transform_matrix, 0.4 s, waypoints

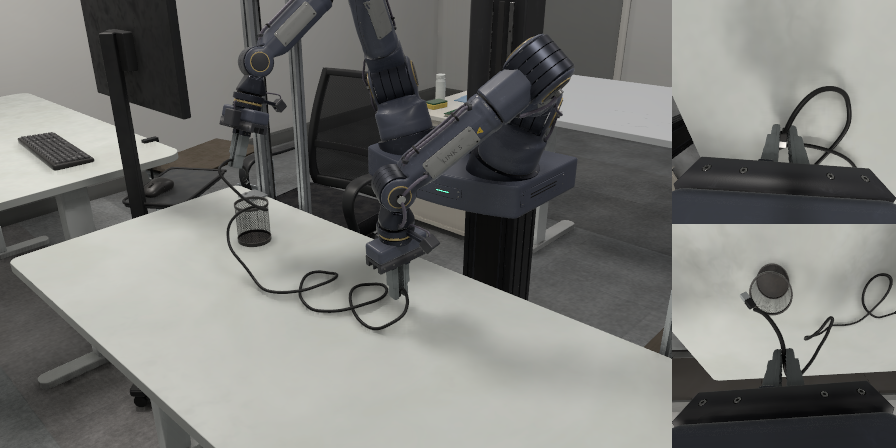R 549 -231 213, 37 2 -93, -5 100 1, 6. L 500 210 37, -11 -5 -99, 98 -17 -10, 11. Camera 1326 954 679, -61 -68 -41, -73 68 -4
right matrix: -0.928 -0.045 0.369 0.549 -0.040 0.999 0.022 -0.231 -0.370 0.005 -0.929 0.213; gripper: 0.006
left matrix: 0.164 0.981 -0.107 0.500 0.984 -0.170 -0.050 0.210 -0.067 -0.097 -0.993 0.037; gripper: 0.011

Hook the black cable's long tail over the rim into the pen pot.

right matrix: -0.928 -0.046 0.370 0.554 -0.041 0.999 0.022 -0.206 -0.371 0.005 -0.929 0.167; gripper: 0.000
left matrix: 0.143 0.984 -0.105 0.505 0.988 -0.149 -0.050 0.182 -0.065 -0.096 -0.993 0.017; gripper: 0.000
